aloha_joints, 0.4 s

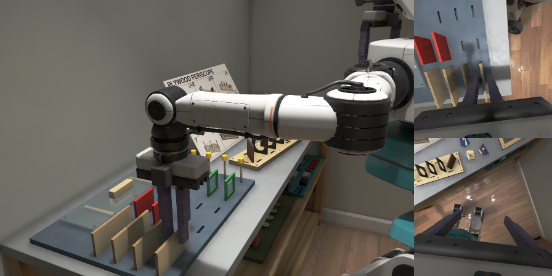R joints 112 39 -67 110 -59 116 -98, 336 -163 295, 0 0 -100, 0 -100 0, 128. L joints 85 130 -87 97 -87 89 -88, 109 673 66, -1 0 -100, -82 -57 0, 23. Torso joints 249. Base. Camera -464 907 483, 83 -45 -34, -48 -88 -2
[1.485, 2.260, -1.520, 1.684, -1.521, 1.553, -1.535, 0.18, 1.947, 0.686, -1.176, 1.926, -1.027, 2.023, -1.713, 1.00, 0.249, 0.000, 0.000, 0.000]

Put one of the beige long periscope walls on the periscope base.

[1.489, 2.264, -1.547, 1.691, -1.528, 1.525, -1.529, 0.18, 1.945, 0.687, -1.177, 1.928, -1.028, 2.021, -1.713, 1.00, 0.250, 0.000, 0.000, 0.000]
